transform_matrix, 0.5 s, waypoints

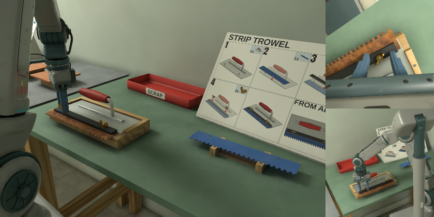R 359 311 58, -1 0 -100, 34 94 0, 42. Base. Camera -32 -436 396, 69 60 -40, 66 -75 1
matrix: -0.941 0.339 -0.006 0.359 0.339 0.941 -0.003 0.311 0.005 -0.005 -1.000 0.058; gripper: 0.042
base: 0.000 0.000 0.000

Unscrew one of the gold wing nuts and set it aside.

matrix: -0.915 -0.403 -0.003 0.359 -0.403 0.915 -0.003 0.311 0.004 -0.002 -1.000 0.058; gripper: 0.007
